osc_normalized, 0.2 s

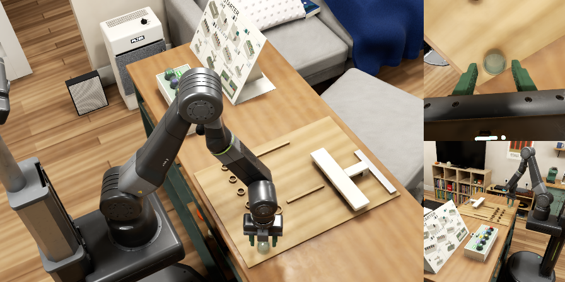R 389 -216 54, 0 0 -100, 86 -51 0, 54. Base. Camera 7 -916 1432, 23 62 -75, 90 -43 -8

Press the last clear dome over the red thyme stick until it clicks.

[0.003, 0.002, -0.109, 0.000, 0.000, 0.000, 0.03, 0.000, 0.000, 0.000]
